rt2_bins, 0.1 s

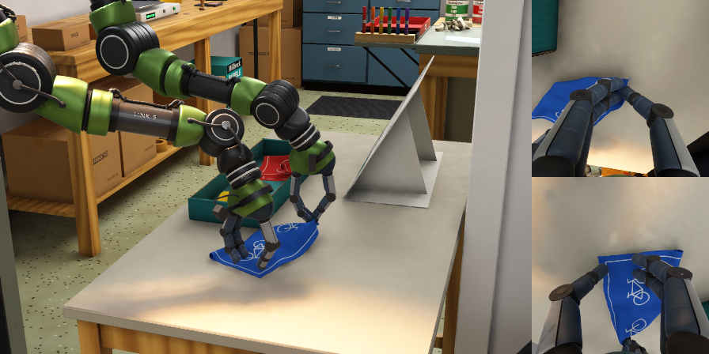R 563 10 29, -4 4 -100, -94 34 5, 33, tips 0 -26 146, 12 24 147, -12 24 147. L 627 191 52, 1 -3 -100, 96 29 0, 0, tips 0 7 147, 12 -4 147, -12 -5 148. Base. Camera 1007 -1136 621, -32 89 -34, 94 33 -1

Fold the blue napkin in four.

0 128 128 125 126 128 127 189 128 128 128 128 128 128 128 128 128 128 128 128 128 128 128 255 128 128 128 128 128 128 128 128 128 128 128 128
